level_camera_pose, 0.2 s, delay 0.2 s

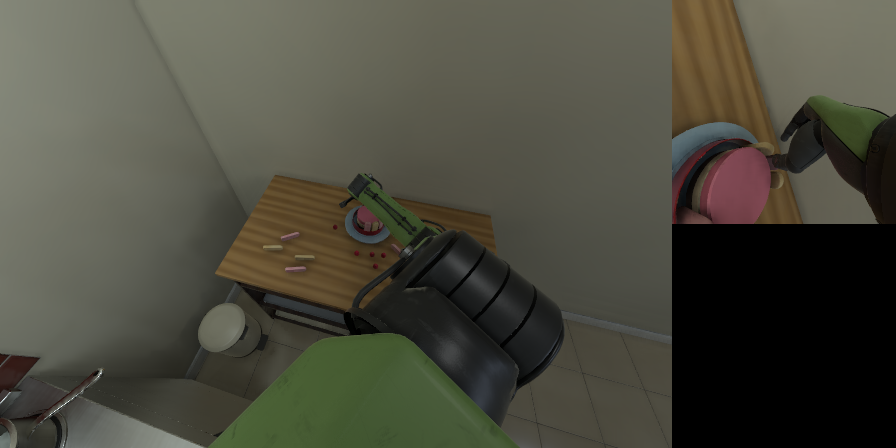R 121 680 616, 43 89 12, -26 -1 97, 14, tips 15 27 124, 15 67 126, 7 44 74, -10 40 66. Base. Camera 1689, 0 82 58, 100 0 0
R530670404543589512474499597014t500500500i500500500m500500500r500500500 B500500500

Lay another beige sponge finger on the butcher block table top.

R531671404543589512474499597008t500503500i501494499
